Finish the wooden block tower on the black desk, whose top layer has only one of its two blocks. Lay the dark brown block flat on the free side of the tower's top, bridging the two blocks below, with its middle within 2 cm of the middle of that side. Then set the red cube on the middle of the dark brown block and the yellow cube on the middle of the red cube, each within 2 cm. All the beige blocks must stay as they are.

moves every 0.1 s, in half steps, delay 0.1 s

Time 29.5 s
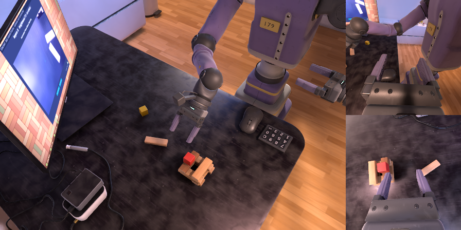C552 R497658357450567445426500567055e521638436 L585625382430507571571500571068e662597376

R438510594500522500500
R437512591500522500500
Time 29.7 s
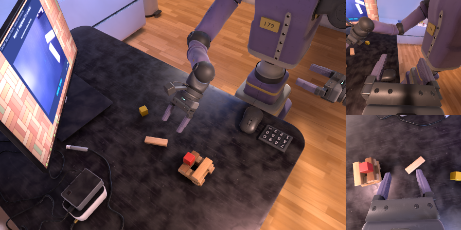C552 R490659367446567449432500573055e517640444 L585625382430507571571500571068e662597376

R439514592501522498500
R440516590503520499500
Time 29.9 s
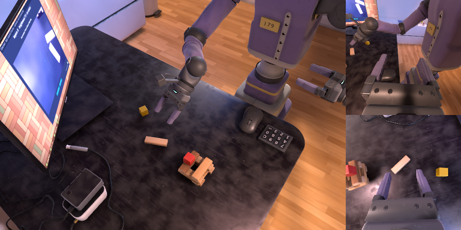C552 R483661376442567453438500578055e515641452 L585625382430507571571500571068e662597376

R441518586502520501500e492500557
R450520575500516500500e498500549
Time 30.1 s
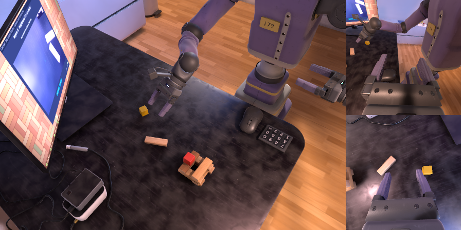C552 R477663386439567458443500582055e512641459 L585625382430507571571500571068e662597376

R460520562500512500500
R472518543500508500500
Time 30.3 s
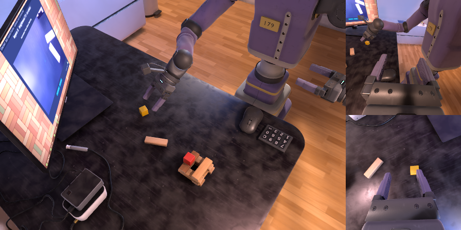C552 R471665393437567461448500585055e512641466 L585625382430507571571500571068e662597376

R483514526
R492508514
